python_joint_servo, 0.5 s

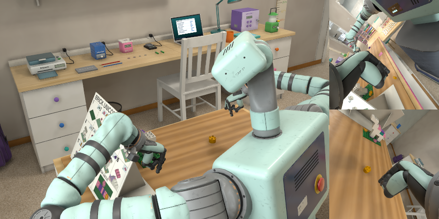R joints -13 86 24 103 122 -64 -11, 445 -472 132, 3 1 -100, 86 51 3, 0, tips 18 37 68, 15 40 104, 5 37 63. L joints 71 65 -37 130 138 -87 -1, 350 98 212, -1 -3 -100, 26 96 -3, 0, tips 18 -37 67, 15 -40 105, 5 -37 63. Torso joints 171. Base. Camera -204 643 797, 61 -65 -45, -74 -67 -4
right.servo_j([-0.220, 1.505, 0.424, 1.792, 2.135, -1.123, -0.193])
right.gripper.move(0.000)
right.move_thumb(0.018, 0.037, 0.068)
right.move_index(0.015, 0.040, 0.104)
right.move_middle(0.005, 0.037, 0.063)
left.servo_j([1.231, 1.139, -0.649, 2.275, 2.409, -1.518, -0.017])
left.gripper.move(0.000)
left.move_thumb(0.018, -0.037, 0.067)
left.move_index(0.015, -0.040, 0.105)
left.move_middle(0.005, -0.037, 0.063)
torso.move(0.171)
base.move(0.000, 0.000, 0.000)

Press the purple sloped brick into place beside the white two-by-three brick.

right.servo_j([-0.429, 1.296, 0.647, 1.654, 2.097, -1.200, -0.291])
right.move_index(0.015, 0.040, 0.105)
left.servo_j([1.230, 1.138, -0.650, 2.274, 2.407, -1.519, -0.017])
left.move_thumb(0.018, -0.038, 0.067)
